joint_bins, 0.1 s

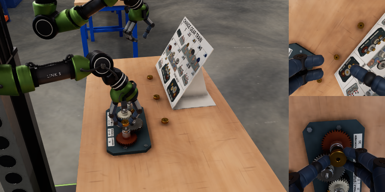R joints -19 -29 119 -13 -53 -160, 332 -159 100, -2 -2 -100, -100 -5 2, 19, tips 0 -18 145, 12 19 147, -12 16 146. L joints -11 -10 131 -26 -89 -145, 418 202 252, 0 0 -100, 85 52 0, 38, tips 0 28 130, 12 -27 130, -12 -27 131. Torso joints 845. Base. Camera 327 -951 698, 8 84 -53, 99 -10 -2

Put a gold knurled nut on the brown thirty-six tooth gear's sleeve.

128 128 128 128 128 128 8 128 128 128 128 128 128 128 128 128 128 128 128 128 128 128 75 128 128 128 128 128 128 128 128 128 128 128 128 128
